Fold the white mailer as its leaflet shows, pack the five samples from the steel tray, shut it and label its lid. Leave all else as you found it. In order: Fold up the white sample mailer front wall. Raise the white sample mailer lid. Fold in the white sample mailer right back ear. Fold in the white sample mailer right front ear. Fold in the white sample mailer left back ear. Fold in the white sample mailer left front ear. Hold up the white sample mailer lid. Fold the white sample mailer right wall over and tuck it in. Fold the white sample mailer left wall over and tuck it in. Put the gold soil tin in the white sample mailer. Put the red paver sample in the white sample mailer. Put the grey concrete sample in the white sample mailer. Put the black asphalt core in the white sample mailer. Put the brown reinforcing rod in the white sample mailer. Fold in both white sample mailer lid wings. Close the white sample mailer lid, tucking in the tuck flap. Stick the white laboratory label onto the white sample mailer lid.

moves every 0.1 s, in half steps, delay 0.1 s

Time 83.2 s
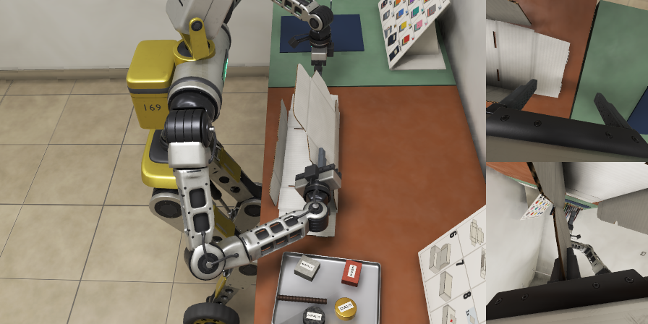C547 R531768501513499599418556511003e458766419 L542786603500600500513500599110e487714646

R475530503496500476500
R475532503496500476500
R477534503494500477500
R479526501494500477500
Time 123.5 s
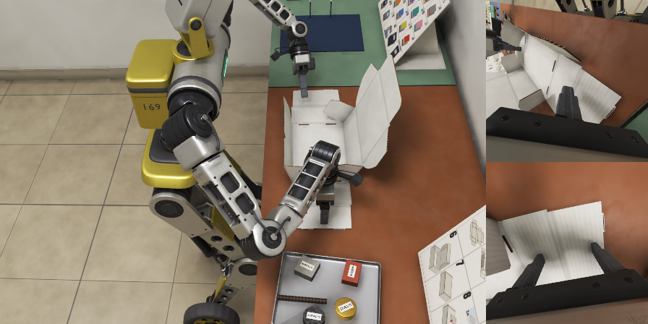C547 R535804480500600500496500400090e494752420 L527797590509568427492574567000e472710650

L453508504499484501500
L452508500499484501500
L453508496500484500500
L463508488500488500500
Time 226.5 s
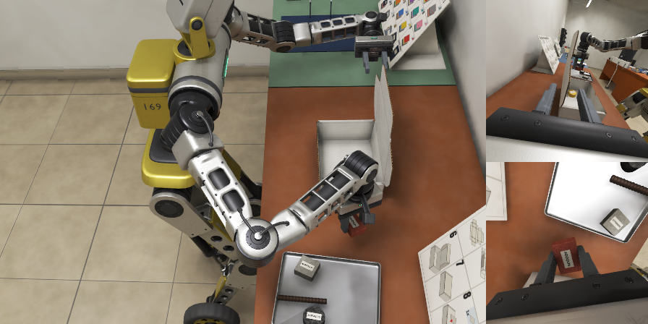C547 R549779448500600500410500456039e493730405 L580754566493509401400501507040e512751611

R503492534500464500500
R501494533500464500500
R501494533500462500500
R501492533500462500500
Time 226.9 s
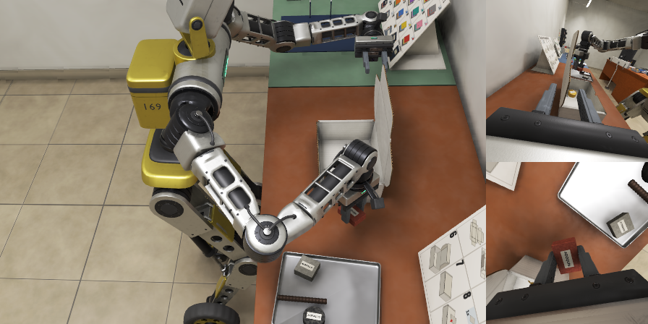C547 R549778455500600500426500433039e497731408 L580754566493509401400501507040e512751611

R503492534500464500500
R503494534500464500500
R501492533501464501500
R503492537501464501500
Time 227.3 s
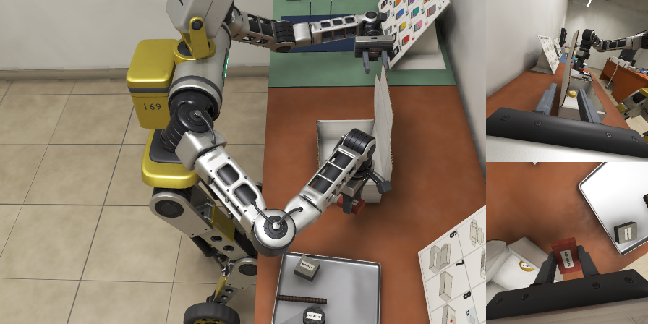C547 R550776463500600500447500415039e501731411 L580754566493509401400501507040e512751611

R507496552500464500500
R512500569500466500500
R517500582501468499500
R518500589501470499500
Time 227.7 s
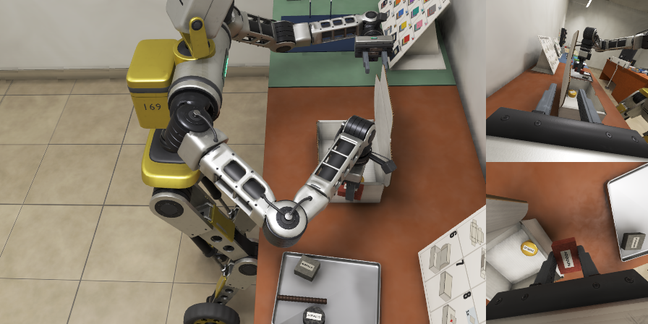C547 R552776475499600500471500404039e510732421 L580754566493509401400501507040e512751611

R519502591500472500500
R517504588500476500500
R515506581501486499500
R511510576501494499500
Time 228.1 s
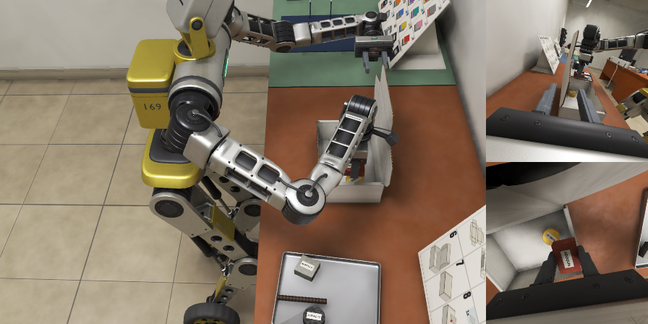C547 R556776494499600500490500400039e519732436 L580754566493509401400501507040e512751611

R512512575e522510568
R512512575
R511514574500498500500
R511514574
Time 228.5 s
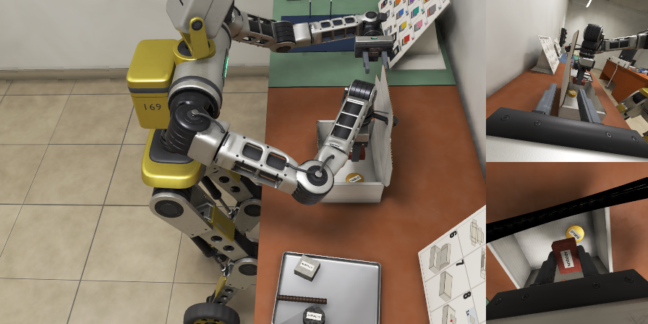C547 R559779511499600500492500400039e524733451 L580754566493509401400501507040e512751611

R512512575
R512516572501498499500
R508532554
R503550531
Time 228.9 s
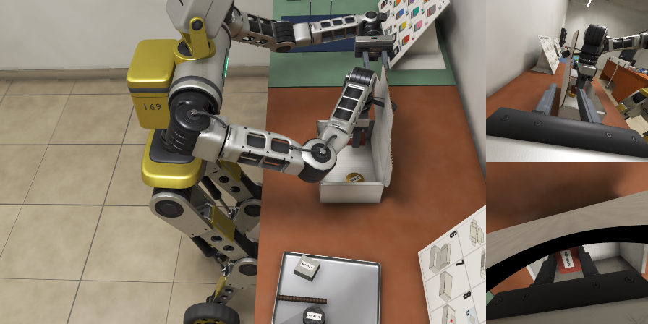C547 R561783526499600500494500400039e525733465 L580754566493509401400501507040e512751611

R501560513
R501560504
R500554500
R500544500
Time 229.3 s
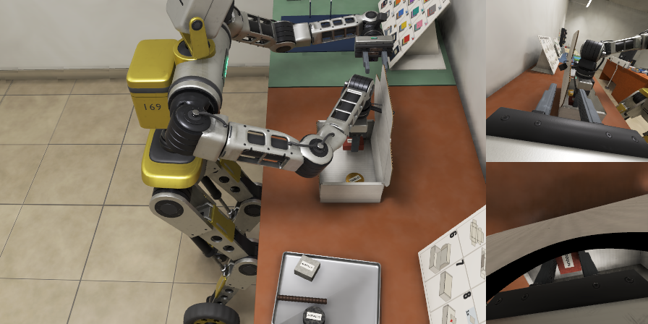C547 R562797529500600500494500400039e523738468 L580754566493509401400501507040e512751611

R500530500
R500518500
hold
R500502500500500500514
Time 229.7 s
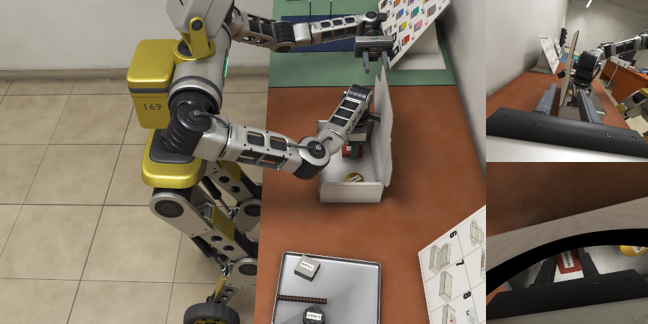C547 R562802529500600500494500400039e522739469 L580754566493509401400501507040e512751611

R500500500500500500511
hold
hold
hold
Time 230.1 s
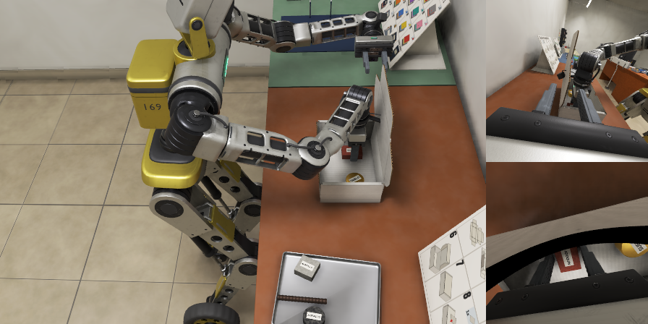C547 R562802529500600500494500400050e522739469 L580754566493509401400501507040e512751611

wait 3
R500480500e501498499
R500458500e506490494
R494440497e510482487
R489432491500504500500e511478480
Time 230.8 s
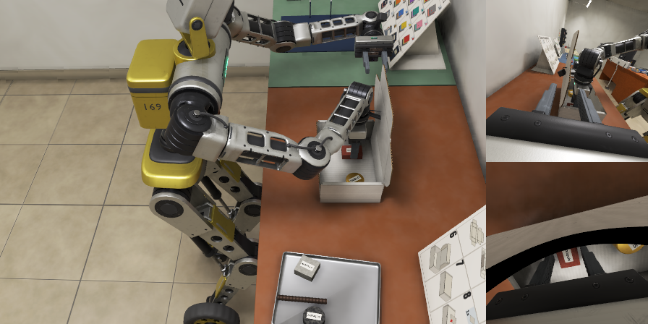C547 R561796529500600500494500400050e523737467 L580754566493509401400501507040e512751611

R486428483500508500500e509478472
R482432470499512501506e507484462
R480454443499520501500
R481482418499526501508
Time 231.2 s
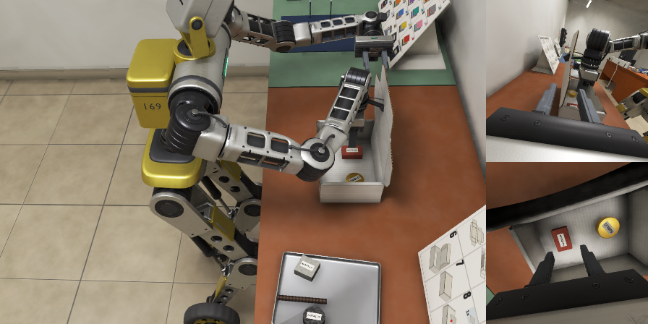C547 R558781524500600500486500401056e524734458 L580755566493509401400501507040e512751611

R482494408500530500500
R479496408500530500505
R479494408500528500500
R481494407500528503504e469484412
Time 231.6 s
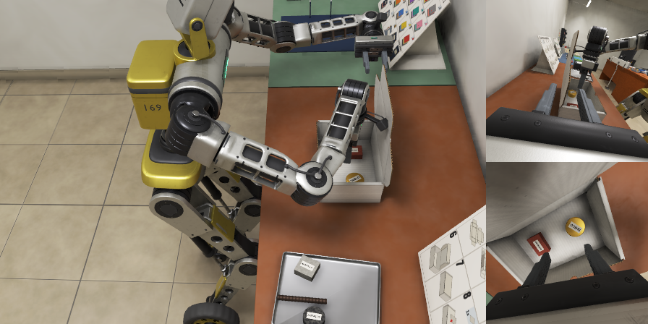C547 R554779504501600500465500406065e519736439 L580754566493509401400501507040e512751611

R481494407500530503500
R482492411499530501500
R481496429499532501500
R478500446500536500500
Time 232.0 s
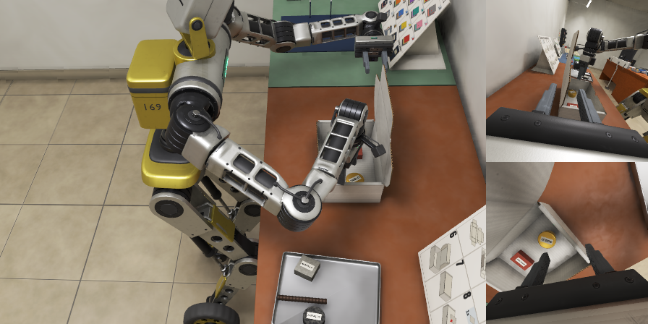C547 R549778483500600500442500418069e511733423 L580754566493509401400501507040e512751611

R476504453500536500500
R478504455500536500500
R478502455499538501500
R478502455499538501500
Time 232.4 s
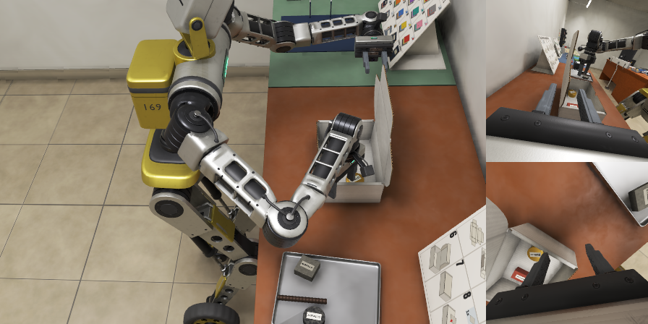C547 R544778473500600500422500438069e503733414 L580754566493509401400501507040e512751611

R479502456500536500500
R480502455500536500500
R479502453500536500500
R478502455500536500500
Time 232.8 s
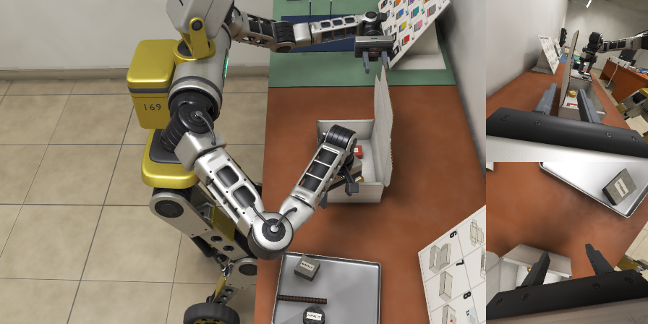C547 R540778465500600500409500459069e495732407 L580754566493509401400501507040e512751611

R476502456500538500500
R479502456499538501500
R476506456499536501500
R475508455500536500500
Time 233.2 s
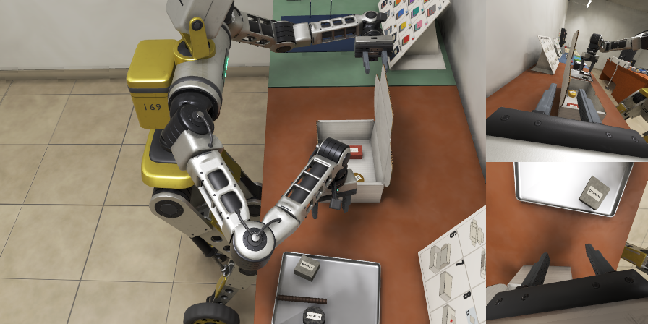C547 R535779455500600500401500486069e486729401 L580754566493509401400501507040e512751611

R472510455500538500500
R469512455500538500500
R469514455500536500500
R469516455500536500500
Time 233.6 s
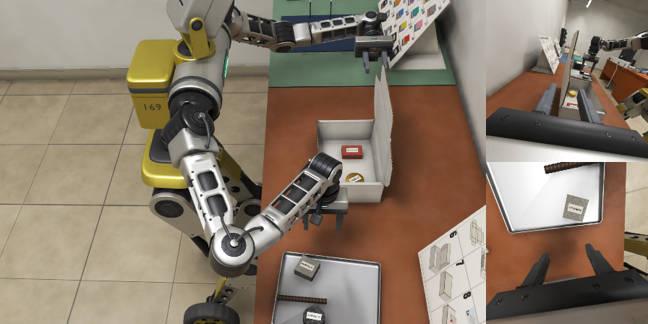C547 R528781445500600500401500514069e474725395 L580754566493509401400501507040e512751611

R469516455500536500500
R469518457500536500500
R475528457500532500500
R482540462500528500500
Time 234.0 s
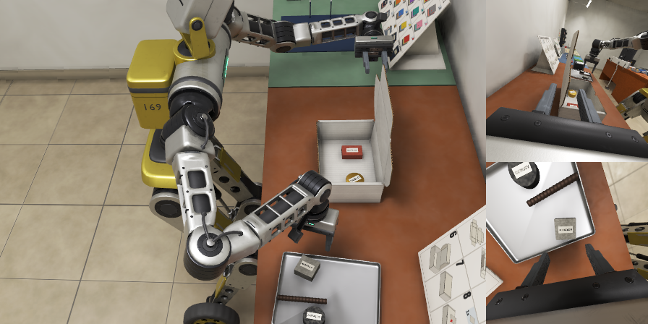C547 R522785436500600500408500540069e464718392 L580754566493509401400501507040e512751611

R490550473500520500500
R497552483499510501500
R501548493
R501540499500500500500
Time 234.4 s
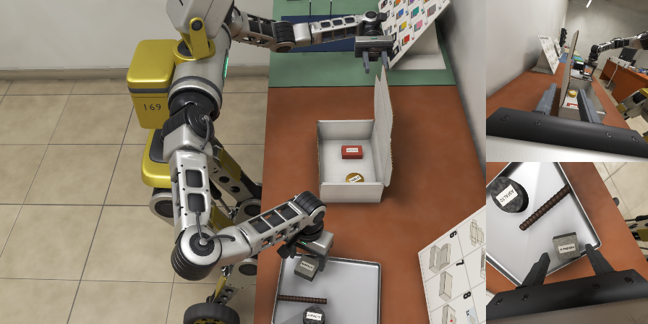C547 R520796430500600499414500551069e463720392 L580754566493509401400501507040e512751611

R500532500
R499526499
R500514500
R500504500
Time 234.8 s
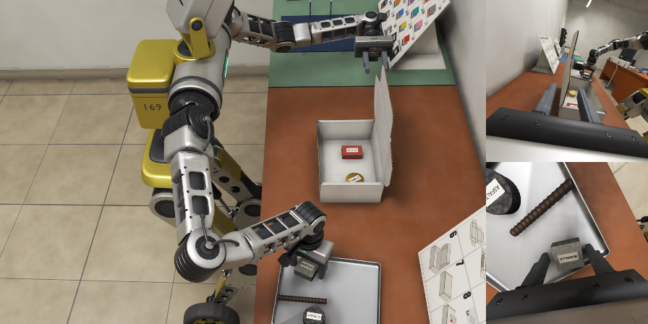C547 R520803430500600500414500551069e464722393 L580754566493509401400501507040e512751611

hold
R500500500500500500469
hold
hold
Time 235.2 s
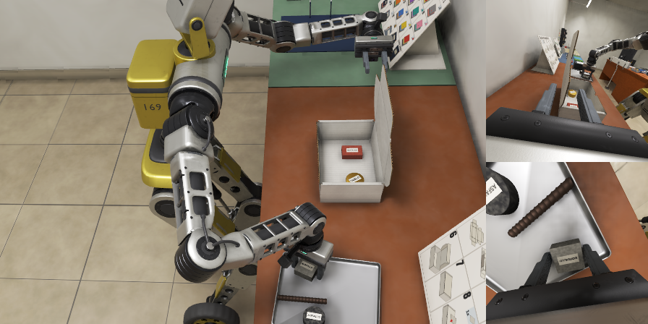C547 R520803430500600500414500551049e464722393 L580754566493509401400501507040e512751611

hold
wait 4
R500488500
R500474503
R500456506500494500500
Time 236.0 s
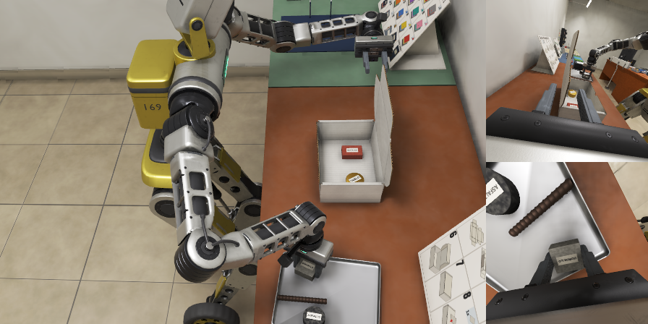C547 R520800430500600500414500551049e464721392 L580754566493509401400501507040e512751611

R500444511500486500500
R506448520500478500500
R513462530500470500500
R515470535500466500500
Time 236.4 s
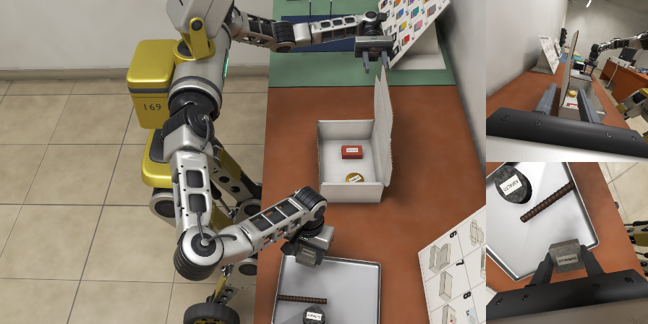C547 R522789435500600500406500534049e465720392 L580754566493509401400501507040e512751611

R515470535500464500500
R515470535500464500500
R517470537500464500500
R517470537500464500500
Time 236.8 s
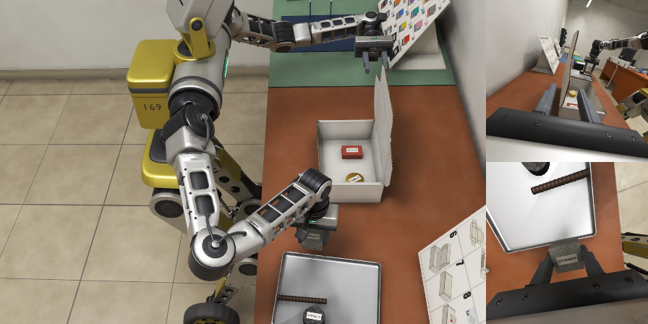C547 R525783442500600500401500510049e471724394 L580754566493509401400501507040e512751611

R517472534500464500500
R518480530500464500500
R518488527500464500500
R518494527500464500500
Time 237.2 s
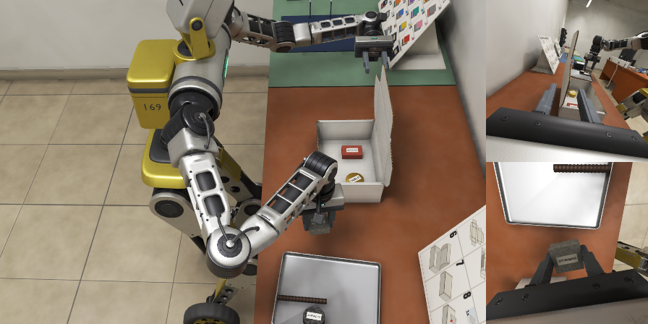C547 R528779449500600500402500483049e479727397 L580754566493509401400501507040e512751611

R520496526500464500500
R520494526500464500500
R518494524500464500500
R518494524500464500500
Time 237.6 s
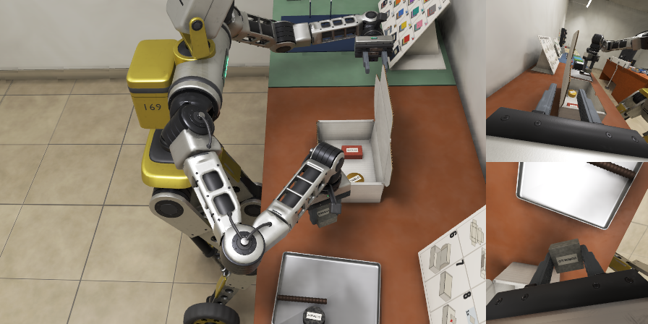C547 R533778455500600500410500456049e485730401 L580754566493509401400501507040e512751611

R518494524500464500500
R520494526500464500500
R518494527500464500500
R518492524500464500500
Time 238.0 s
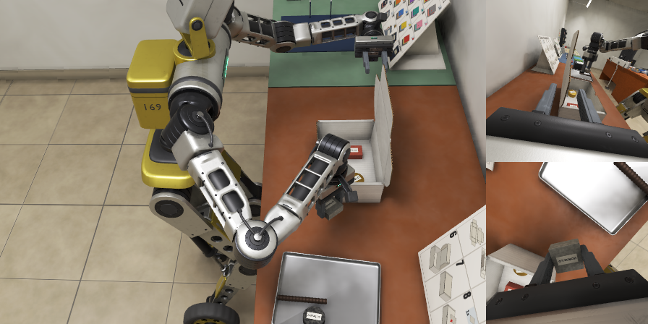C547 R537777460500600500425500434049e492731405 L580754566493509401400501507040e512751611

R518492524500464500500
R518494524501464499500
R518494527500464500500
R518492530500464500500
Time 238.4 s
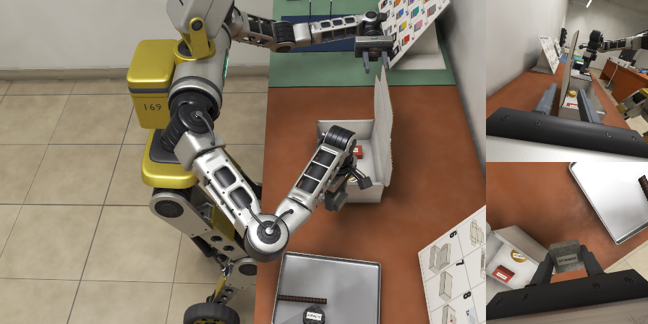C547 R541775466500600500449500414049e498731409 L580754566493509401400501507040e512751611

R515494538500466500500
R511498559500466500500
R508500582500466500500
R507500592500466500500
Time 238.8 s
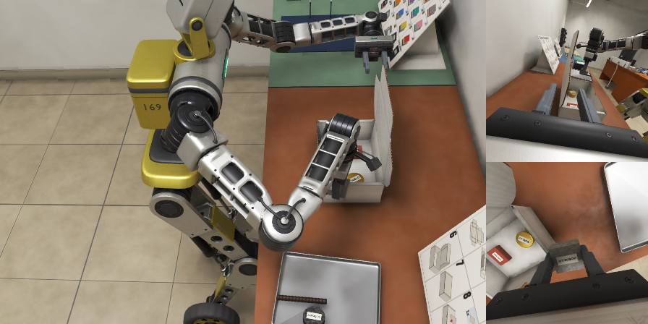C547 R544775478500600500470500405049e507733418 L580754566493509401400501507040e512751611

R505502591501466499500
R505506585501474499500
R505508582500484500500e541492561
R505510579500492500500e538482558
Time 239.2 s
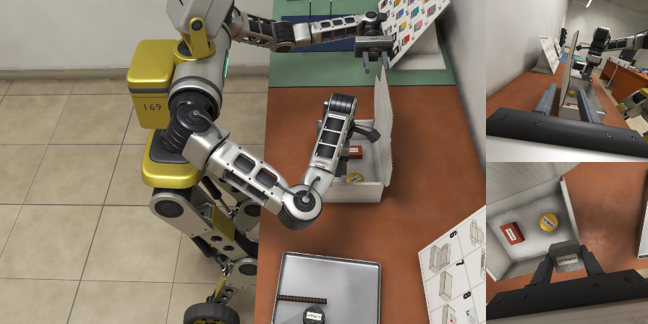C547 R545776497500600500489500401049e517733432 L580754566493509401400501507040e512751611

R505510576
R505512574501498499500
R505514574
R504514572500498500500
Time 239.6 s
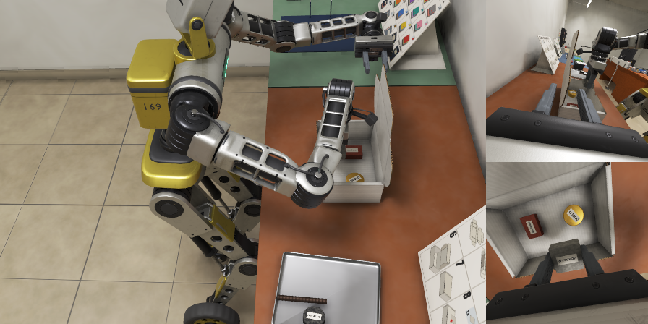C547 R546779513500600500491500400049e523733446 L580754566493509401400501507040e512751611

R504512572500496500500
R504514569
R504522564
R503540542
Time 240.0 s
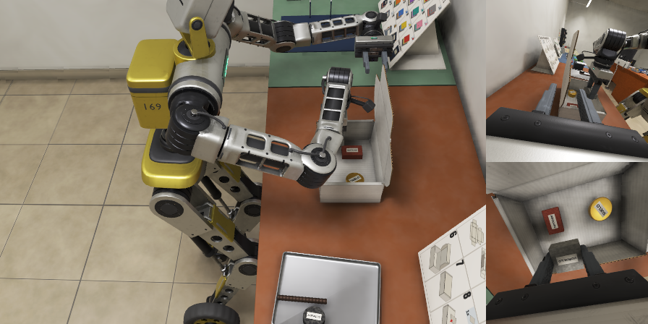C547 R547783528500600499493499400049e525733460 L580754566493509401400501507040e512751611

R501556518
R501562504
R500558500
R499548499
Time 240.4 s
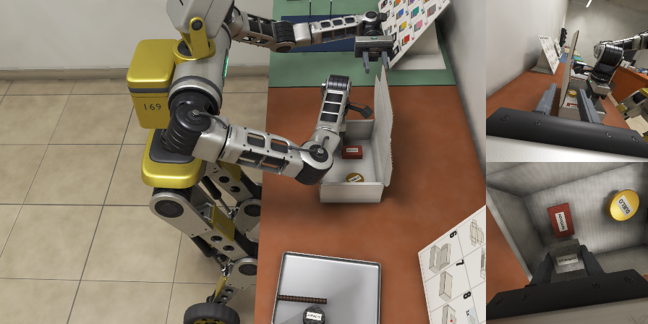C547 R547797531500600500493500400049e523738463 L580754566493509401400501507040e512751611

R499538499
R500524500
R500514500
R500506500
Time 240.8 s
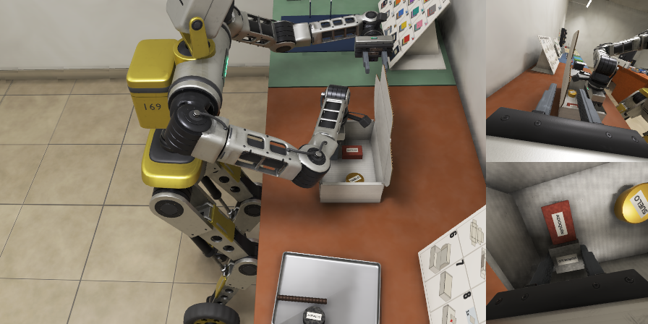C547 R547802531500600500493500400049e522740464 L580754566493509401400501507040e512751611

R500502500500498500515
R500500500500498500511
hold
hold
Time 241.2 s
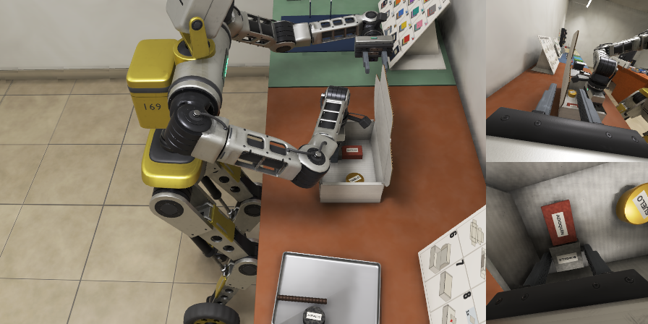C547 R547802531500600500494500400060e522740464 L580754566493509401400501507040e512751611

hold
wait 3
R501480499e501500496
R501458499
R501442496500502500500
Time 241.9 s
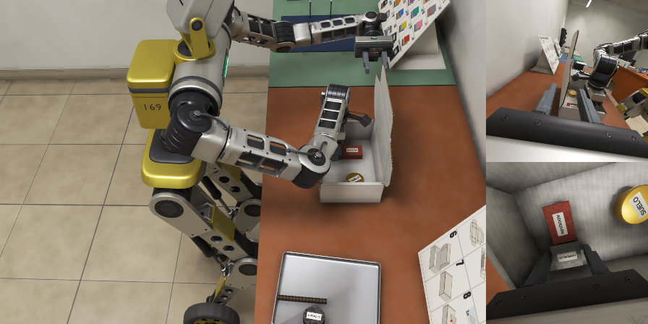C547 R548798530500600500494500400060e522740463 L580754566493509401400501507040e512751611

R499434493501504501500
R499428484500506500500
R497428472500510500500
R496452448500516500500
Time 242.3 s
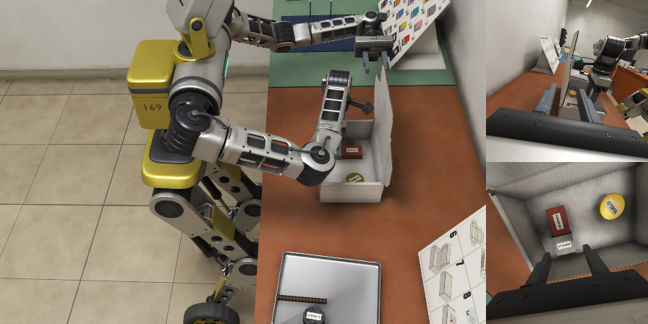C547 R547783527501600500489500401060e525733458 L580754566493509401400501507040e512751611

R495480421499520501506
R493494408500524503500e478508418
R495496407500524500500e472508418
R495496407500524500500
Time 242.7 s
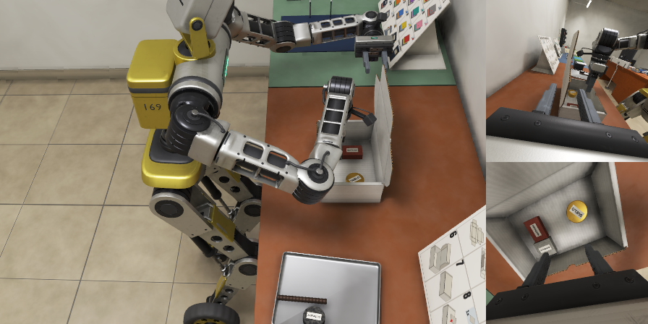C547 R546779508501600500473501404066e521734441 L580754566494509401400501507040e512751611

R493496408499524501505
R493496408499524501500
R493494408499524501500
R489496409500528500500
